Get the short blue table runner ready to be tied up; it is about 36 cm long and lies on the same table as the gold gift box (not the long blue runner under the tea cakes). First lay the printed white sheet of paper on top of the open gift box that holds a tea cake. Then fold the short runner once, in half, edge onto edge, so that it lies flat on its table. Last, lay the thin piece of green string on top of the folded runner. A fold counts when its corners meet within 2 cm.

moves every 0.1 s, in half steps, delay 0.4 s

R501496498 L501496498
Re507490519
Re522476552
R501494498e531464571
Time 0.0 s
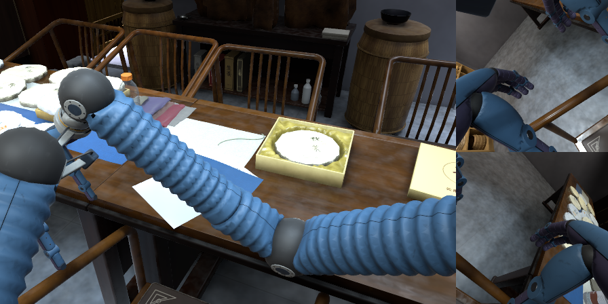C534 R419623400500600500408500540116t515473639i523611642m506611642r489611637e534649384 L419622358500600500592500460116t515527639i523389642m506389642r489389637e441615233

Re532456574
Re531452571
Re530448568 L500496496
Re528446565
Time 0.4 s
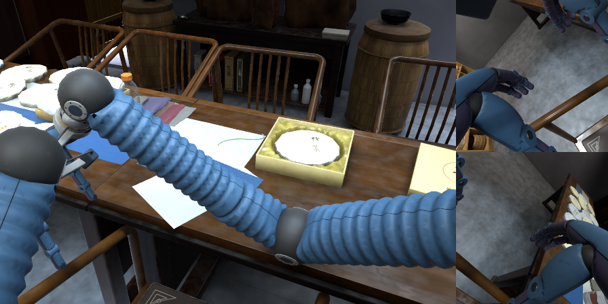C534 R419623400500600500408500540116t515473639i523611642m506611642r489611637e537646389 L419622359500600500592500460116t515527639i523389642m506389642r489389637e441615233

Re526442561
Re525440558
Re524436553
Re521436549
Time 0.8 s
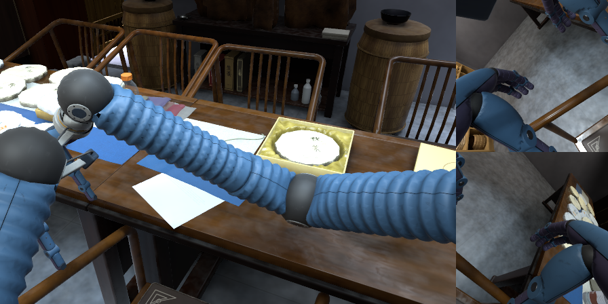C534 R419623400501600501408500540116t515473639i523611642m506611642r489611637e543636405 L419622358500600500592500460116t515527639i523389642m506389642r489389637e441615233

Re519434545
Re517434541
Re514432537
Re510430532
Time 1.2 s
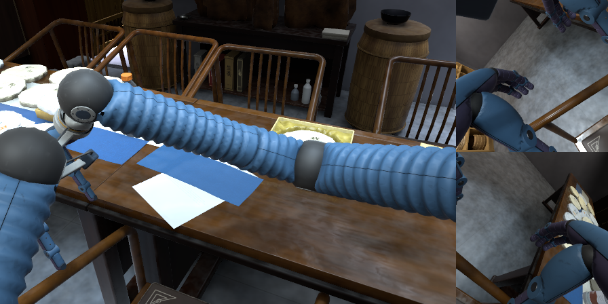C534 R419623400500600500408500540116t515473639i523611642m506611642r489612637e549623418 L419622358500600500592500460116t515527639i523389642m506389642r489389637e441615233

R502496497e510440525
Re504466512
hold
hold
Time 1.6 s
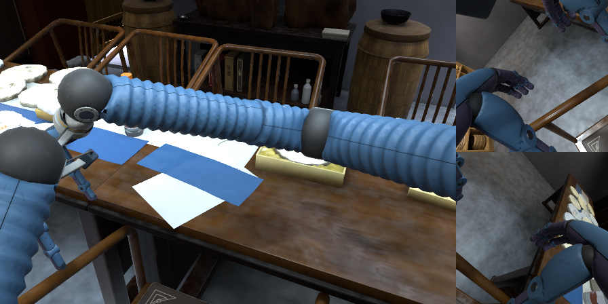C534 R419623400500600500408500540116t515473639i523611642m506611642r489612637e553608427 L419622358500600500592500460116t515527639i523389642m506389642r489389637e441615233

hold
hold
R520504517500506500500t500502501i500498500m500498500r500498500
R539514539500514500500t500505502i500495500m500494500r500494500
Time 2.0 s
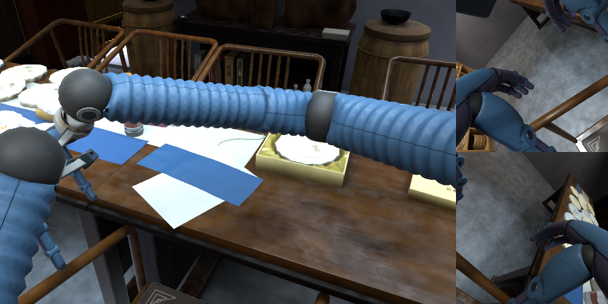C534 R420623400500600500408500540116t515473639i523611642m506611642r489612637e555599431 L419622358500600500592500460116t515527639i523389642m506389642r489389637e441615233

R557524557500518500500t500508502i500491500m500491500r500491500
R566530565500522500500t500510502i500490500m500490500r500490500
R569532571500524500500t500510501i500489500m500490500r500490500e571504523
R569534571501524498500t500508503i500490500m500489500r500489500e569500522
R569532571501524498500t500510500i500489500m500489500r500489500e568500519
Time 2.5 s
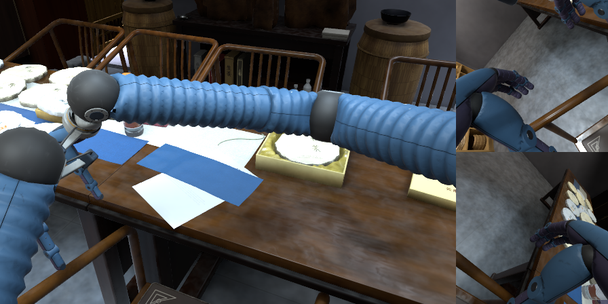C534 R423625404500600500411500545116t515475639i523608642m506609642r490609637e559600432 L419622358500600500591500460116t515527639i523389642m506389642r489389637e441615233

R570534570501526498500t500509500i500489500m500489500r500489500e566502515
R568534568500528500500t500507499i500495500m500495500r500495500
R562540563500528500500t499506500i500495500m500495500r500495500
R550554552500520500500t500502502i500498500m500499500
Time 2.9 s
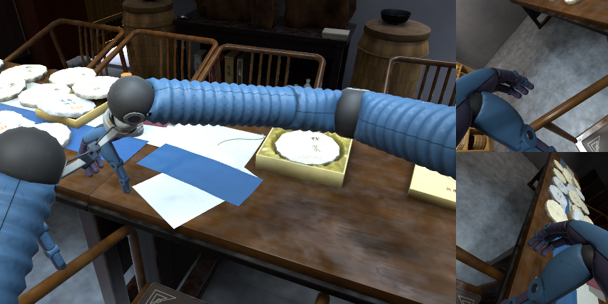C534 R437632419500600500419500559093t515487642i523595642m506595642r490596637e575600438 L419622358500600500592500460116t515527639i523389642m506389642r489389637e441615233

R539566539501510498500t500510502i500492499m500496499
R526568523t500495497i500499500m500499500
R511554509t500497496m500499500e509514496
R503528499t500501497
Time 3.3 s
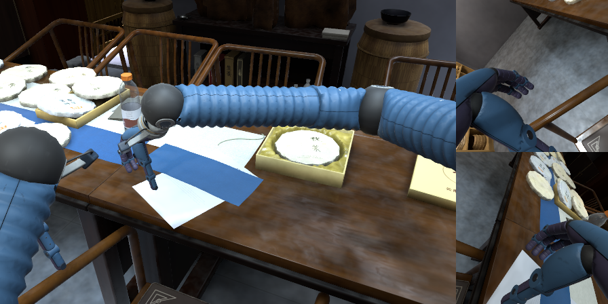C534 R452641435500600499433500574077t515494644i523585642m506586642r490586637e589601441 L419622358500600500592500460116t515527639i523389642m506389642r489389637e441615233

R501506498t500506502i500495499m500497499
Rt500498499i500501500m500499500
Rt500499499i500501500
Rt500496499i500501501
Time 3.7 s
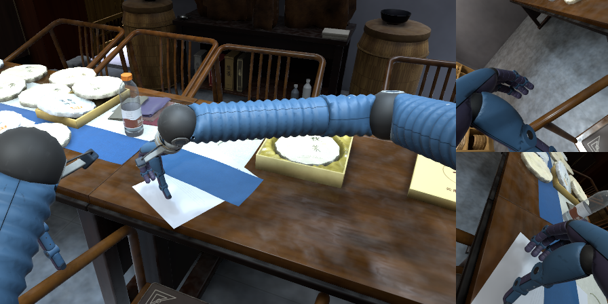C534 R457655441501600499436501577073t515495643i523582642m506583642r490584637e595604441 L419622358500600500592500460116t515527639i523389642m506389642r489389637e441615233

R502496497t501512503i499492499m500497499
R502498497t500502500i500501500m500501500
R501502498t500506501i500499500m500499500
R501506498t500497499i501506501m500502501
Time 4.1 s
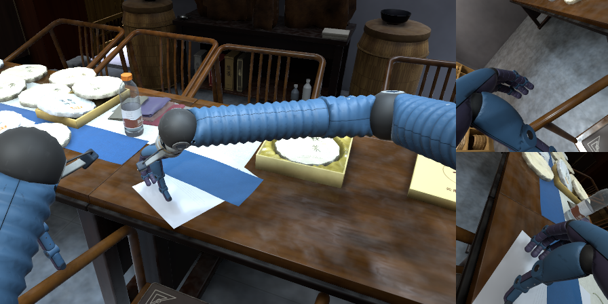C534 R457657441501600500436501577071t515496642i523582642m506582642r490584637e596604441 L419622358500600500591500460116t515527639i523389642m506389642r489389637e441615233

R499508497
R499508497
R501506498m500501500
R501506498
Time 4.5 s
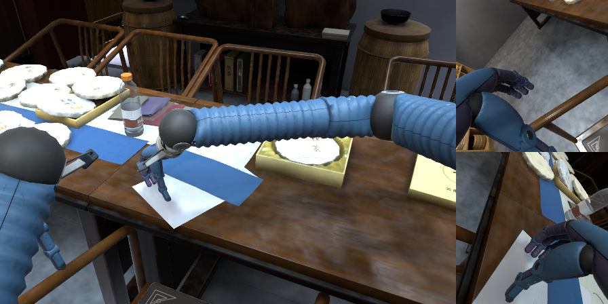C534 R457657441501600500436501577065t515501643i523580642m506582642r490584637e596604440 L419622358500600500592500460116t515527639i523389642m506389642r489389637e441615233

R501506498
R500508496
R502508497
R501508498
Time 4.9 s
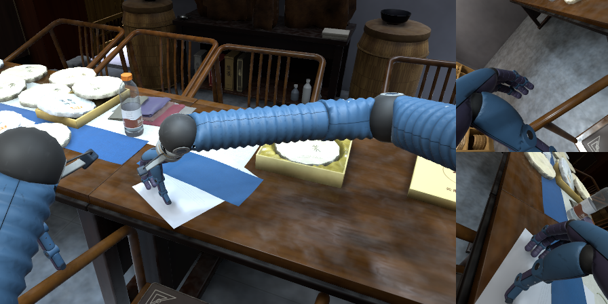C534 R457660441501600500436501577068t515500643i523583643m506583642r490584637e596605440 L419622358500600500592500460116t515527639i523389642m506389642r489389637e441615233

R501506498
R501506498
R501508498
R501496498
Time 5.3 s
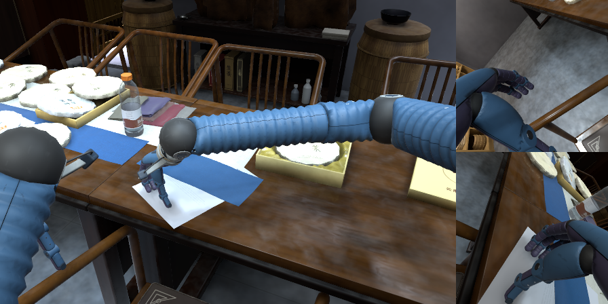C534 R457662441501600500436501577068t515500643i523583643m506583642r490584637e596606440 L419622358500600500592500460116t515527639i523389642m506389642r489389637e441615233

hold
hold
hold
hold
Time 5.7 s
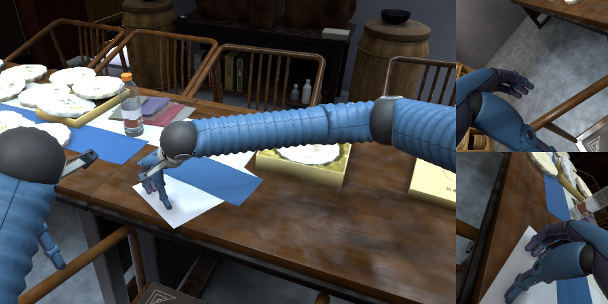C534 R457664441500600500436500577068t515499643i523583642m506583642r490584637e596607440 L419622358500600500592500460116t515527639i523389642m506389642r489389637e441615233

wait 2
Ri499499499
R502500497
R502504497
R502506497
R501508498i501501501
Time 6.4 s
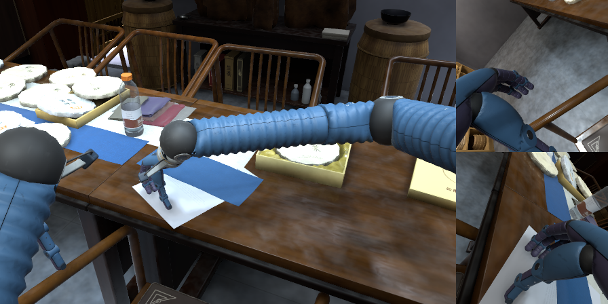C534 R457664441501600500436501577068t515500643i523583643m506583642r490584637e596607440 L419622358500600500592500460116t515527639i523389642m506389642r489389637e441615233

hold
R502508497
hold
hold
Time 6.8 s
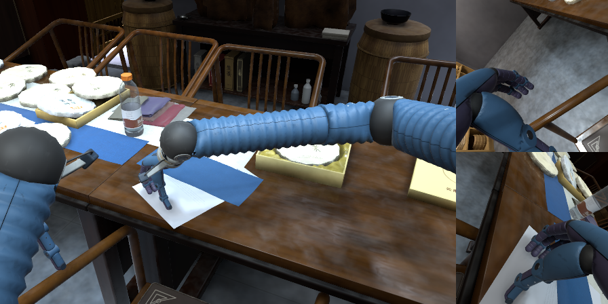C534 R457664441501600500436501577068t515500643i522582642m506583642r490584637e596607439 L419622358500600500592500460116t515527639i523389642m506389642r489389637e441615233

Rt500502500i501498500m500498500r500498500
R502508497498500499500t500505500i500495500m500495500r500495500
hold
Rt500505501r500495500
R502508497499500497500t500505501i500496501m500495501r500495500
R501508498498500496500t500505501i500496501r500495500
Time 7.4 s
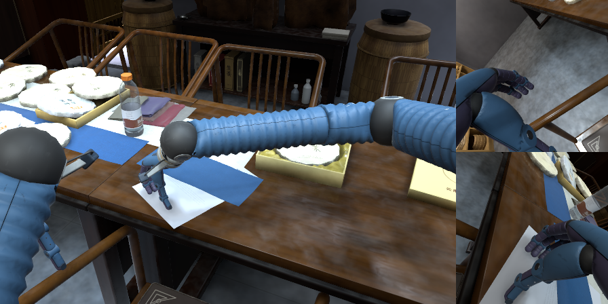C534 R457664441500600500436500577068t515499643i523582642m506583642r490583637e596607439 L419622358500600500592500460116t515527639i523389642m506389642r489389637e441615233

Ri500496500m500495500r500495500
Rt500505501i500495500m500495500r500495500
R504510493497500498500i500495500m500495500r500495500
R503508495t500505500m500495500r500495500
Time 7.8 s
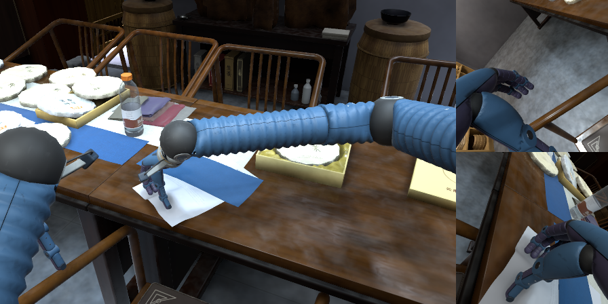C534 R457664441501600499436501577061t515503643i523578642m506579642r490577637e595607439 L419622358500600500592500460116t515527639i523389642m506389642r489389637e441615233

Ri500496500m500495500r500495500
R503508495498500496500t500505500i500496500m500495500r500495500
Rt500505500i500496500r500495500
R502508497t500505500i500496500m500495500r500495500
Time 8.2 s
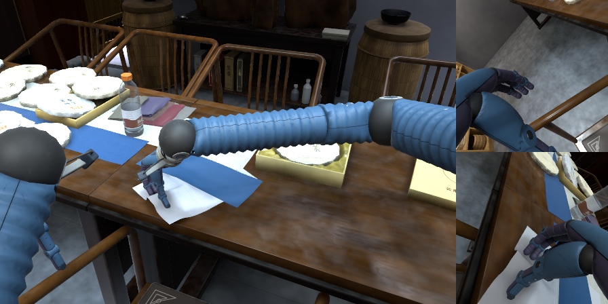C534 R457664441501600498437502577053t515506644i523573642m506575642r490571637e595607439 L419622358500600500592500460116t515527639i523389642m506389642r489389637e441615233

R502508497497500498500t500505501r500495500
Rt500505501i500497501m500496501r500495500
R502510497498500496500t500505500i500497501m500496501r500495500
Rm500496501r500495500
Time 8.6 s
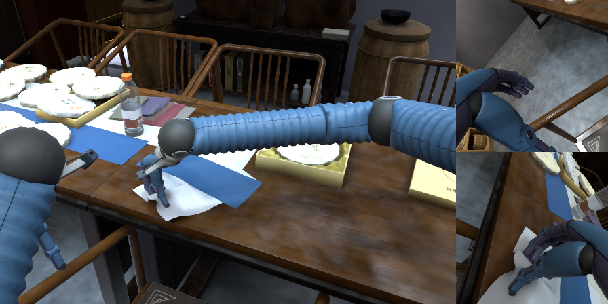C534 R457664441502600497437503577043t515511644i523568641m506571642r490564637e595607439 L419622358500600500592500460116t515527639i523389642m506389642r489389637e441615233

R505510496t501504500i500497501m500496501r500495500
R505508496497500498500t501505500i501497501m500496500r500495500
Rt500505500i501497501m500495500r500494500
Rt500505500i500496500m500495500r500494500
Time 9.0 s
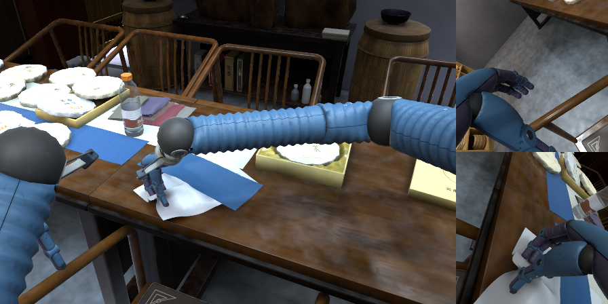C534 R457664441503600496437505577036t514514644i523564642m506566642r490558637e594607439 L419622358500600500592500460116t515527639i523389642m506389642r489389637e441615233

R503510495498500496500t500505500i500497501m500496500r500494499
Rt500505500i500497501m500495500r500494499
Rt500501500i500502501r500494499
R505510496m500496500r500494499
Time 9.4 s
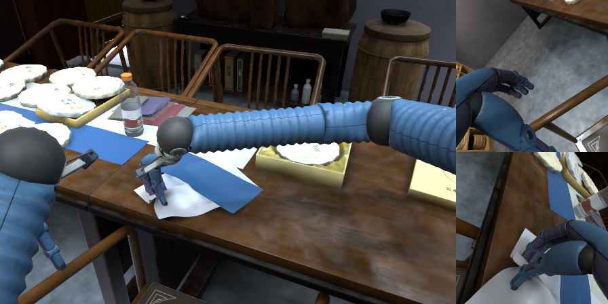C534 R457664441503600495436506577027t515518644i523559641m506561642r490553638e594607439 L419622358500600500592500460116t515527639i523389642m506389642r489389637e441615233

R505510496498500496500m500495500r500498499
R504508498
Rt500501500m500495500
Rt500509501i500498500m500498499r500504500
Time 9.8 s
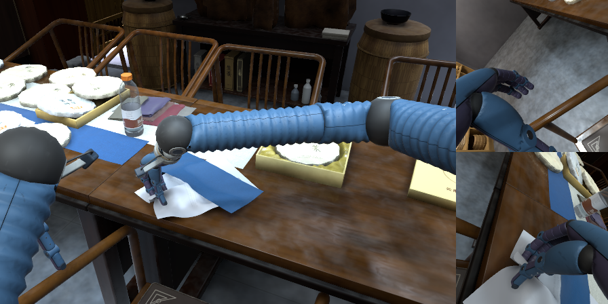C534 R457664441504600495437507577021t515520644i523556642m506555642r490549638e594607439 L419622358500600500592500460116t515527639i523389642m506389642r489389637e441615233

Rt501523500i499492497m500495497
Rt502535498i498486495m499492496
R501496498500500500500t502536497i498486494r500500499
R500500500i498486494m499491496r500495498
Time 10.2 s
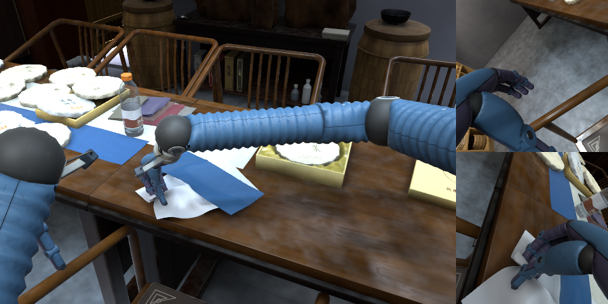C534 R457664441505600494436508577021t515519644i522556641m506553642r490547638e593607439 L419622358500600500592500460116t515527639i523389642m506389642r489389637e441615233

R502508497t503531496i498484494m500489496r500496498
Ri498484494m500488495
R504508498t504529495m500488495r500498500
R503506499t505530495i498487495m500489496r500499500
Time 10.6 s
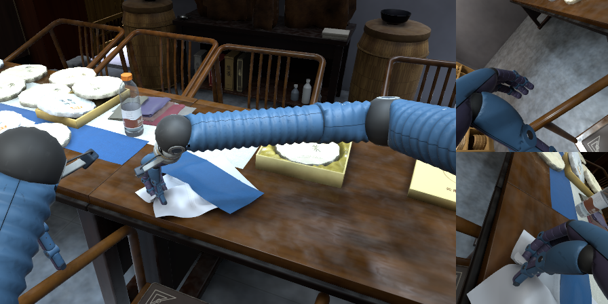C534 R457663441505600493437509577011t514528645i522555641m506553642r490550637e593607439 L419622358500600500592500460116t515527639i523389642m506389642r489389637e441615233

Rt505530495i498487495m500488496
Rt504531495i498485494m499487495r500498500
Rm499487495
Ri497485493
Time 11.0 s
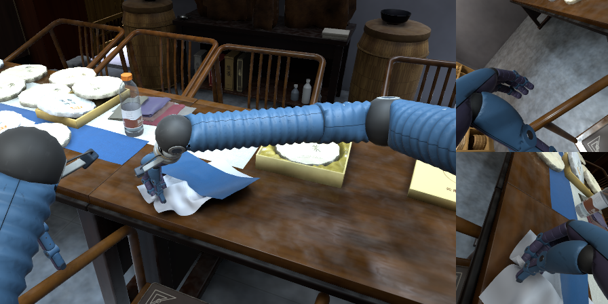C534 R457663441505600494436508577003t512532645i522549640m506550642r490546636e593607439 L419622358500600500592500460116t515527639i523389642m506389642r489389637e441615233

Rt504533494m499487494r500498499
hold
hold
Ri497485493m499487495
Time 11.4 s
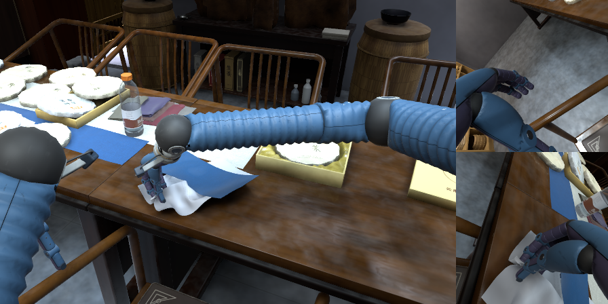C534 R457664441505600494437508577002t513532644i523548641m506549642r489545636e593607439 L419622358500600500592500460116t515527639i523389642m506389642r489389637e441615233

hold
hold
Rm500486494
Rt505534494
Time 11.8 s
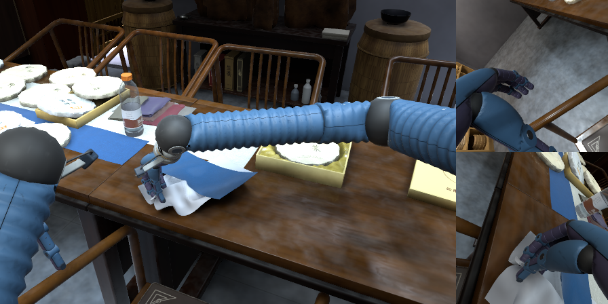C534 R457664441505600494436508577002t512531644i523548641m506548642r489545636e594607439 L419622358500600500592500460116t515527639i523389642m506389642r489389637e441615233

Ri495485493
hold
Rm499486494
Rt505534494
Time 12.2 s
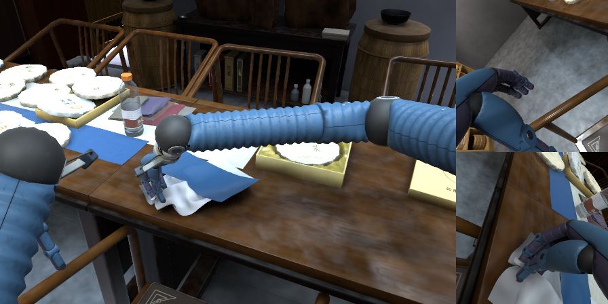C534 R457664441505600494436508577001t512531644i524547641m505548643r489545636e593607439 L419622358500600500592500460116t515527639i523389642m506389642r489389637e441615233

hold
hold
hold
hold
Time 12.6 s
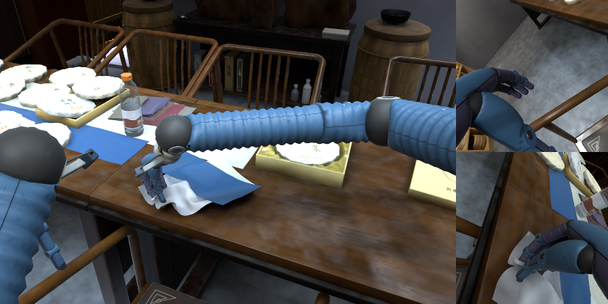C534 R457664441505600494436508577001t512532644i524547641m506547642r489544636e593607439 L419622358500600500592500460116t515527639i523389642m506389642r489389637e441615233

hold
hold
hold
hold
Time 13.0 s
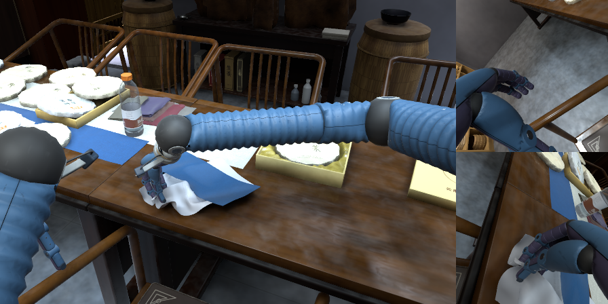C534 R457664441505600494436508577000t512532644i523547641m505547643r489544636e593607439 L419622358500600500592500460116t515527639i523389642m506389642r489389637e441615233

hold
hold
hold
R504502498499500502500
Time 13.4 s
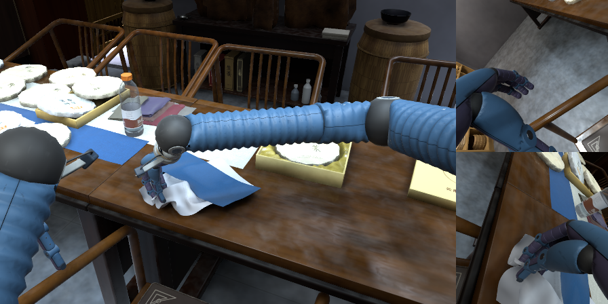C534 R457664441505600494436508577000t512532644i523547641m505547643r489544636e593607439 L419622358500600500592500460116t515527639i523389642m506389642r489389637e441615233

R509484501494500510500
R513464506488502519500
R517444511486502527500t505534494i496484492
R518436509483500532500
R520436510482502533500
R519436512480502532500t505535494i494485493m500485493
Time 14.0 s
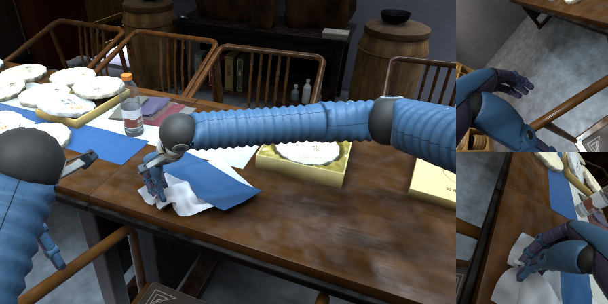C534 R458662441501600491436508577000t512532644i523547641m505547643r489544636e596606440 L419623359500600500591500460116t515527639i523389642m506389642r489389637e441615233

R519434512480500532500
R520432513481500531500e561464505
R523432512479500529500e556460504
R522422514479500527500i496484492
